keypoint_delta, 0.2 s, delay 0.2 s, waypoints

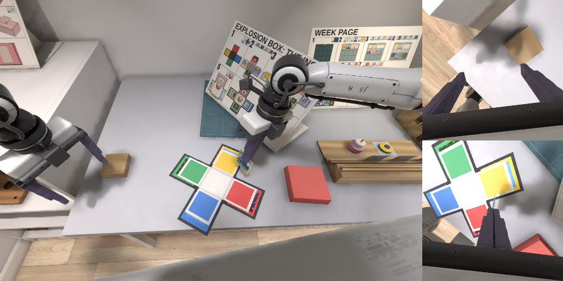R 105 463 279, -16 98 -11, 82 19 54, 0. L -333 447 204, 0 100 0, 47 0 88, 114. Base. Head -10 54. Camera 564, 0 81 59, 100 0 0

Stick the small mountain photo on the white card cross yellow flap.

R432523504519499483503498487 L500500500501500499499500501 B500500500 E500500
